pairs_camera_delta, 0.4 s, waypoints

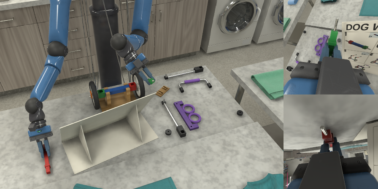R -431 268 1241, 24 97 -1, 94 -23 24, 15. L 40 -62 1248, 63 77 10, -77 64 -7, 15. Base. Camera 1062, 0 -73 -68

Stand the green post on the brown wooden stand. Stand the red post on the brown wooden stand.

R: position x=+0 y=+0 z=+0 rotation rx=-0.1 ry=+0.0 rz=+0.0 grip=-8 | L: position x=-112 y=-43 z=+18 rotation rx=-24.6 ry=+9.2 rz=+3.7 grip=-8
